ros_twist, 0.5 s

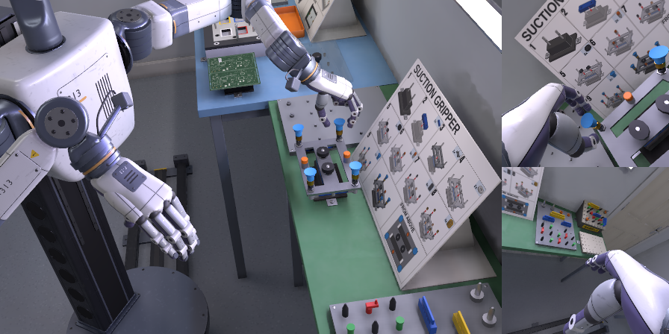R 478 -262 1129, 0 0 -100, 100 0 0, 96, tips 15 -12 123, 21 106 124, 4 106 125, -13 107 122, -28 104 102. L 544 346 936, 6 3 -100, -94 -35 -7, 40, tips 15 -19 124, 24 -74 125, 6 -74 125, -10 -41 62, -22 -40 57. Base. Camera 934 -709 1754, -40 65 -64, 89 45 -10

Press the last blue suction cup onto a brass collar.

right_twist: {linear: {x: 0.000, y: 0.000, z: 0.000}, angular: {x: 0.00, y: 0.00, z: 0.00}}
right_gripper: {position: 0.096}
right_thumb: {thumb_x: 0.000, thumb_y: 0.000, thumb_z: 0.000}
right_index: {index_x: 0.000, index_y: 0.000, index_z: 0.000}
right_middle: {middle_x: 0.000, middle_y: 0.000, middle_z: 0.000}
right_ring: {ring_x: 0.000, ring_y: 0.000, ring_z: 0.000}
right_little: {little_x: 0.000, little_y: 0.000, little_z: 0.000}
left_twist: {linear: {x: 0.001, y: -0.003, z: 0.037}, angular: {x: -0.06, y: 0.11, z: 0.00}}
left_gripper: {position: 0.014}
left_thumb: {thumb_x: 0.001, thumb_y: -0.030, thumb_z: 0.001}
left_index: {index_x: 0.000, index_y: 0.027, index_z: 0.001}
left_middle: {middle_x: 0.000, middle_y: 0.031, middle_z: 0.000}
left_ring: {ring_x: 0.000, ring_y: 0.001, ring_z: 0.008}
left_little: {little_x: 0.001, little_y: 0.001, little_z: 0.002}
cmd_vel: {linear: {x: 0.000, y: 0.000}, angular: {z: 0.000}}
